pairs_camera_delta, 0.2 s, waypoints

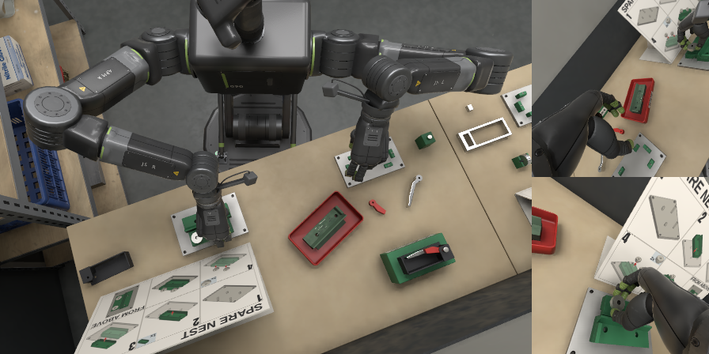R -110 133 948, 1 23 97, 10 97 -23, 21, tips 14 28 124, 25 63 126, 6 65 125, -10 42 56, -22 42 51. L 204 -43 851, 0 23 97, 9 -97 23, 52, tips 15 -13 124, 23 -80 125, 6 -81 125, -10 -41 66, -21 -39 59. Base. Camera 1009, 0 -23 -97

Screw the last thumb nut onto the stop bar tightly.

R: position x=-1 y=+0 z=+0 rotation rx=+0.0 ry=+4.2 rz=+20.1 grip=-15 thumb thumb_x=+4 thumb_y=+15 thumb_z=-4 index index_x=-2 index_y=-13 index_z=-4 middle middle_x=+0 middle_y=-9 middle_z=-4 ring ring_x=+0 ring_y=+1 ring_z=+0 little little_x=+1 little_y=+0 little_z=+0 | L: position x=+0 y=+0 z=+0 grip=-1 thumb thumb_x=+0 thumb_y=+1 thumb_z=+0 index index_x=+0 index_y=+0 index_z=+0 middle middle_x=+0 middle_y=+0 middle_z=+0 ring ring_x=+0 ring_y=+0 ring_z=+0 little little_x=+0 little_y=+0 little_z=+0 | base forward=+0 left=+0 turn_left=+0.0
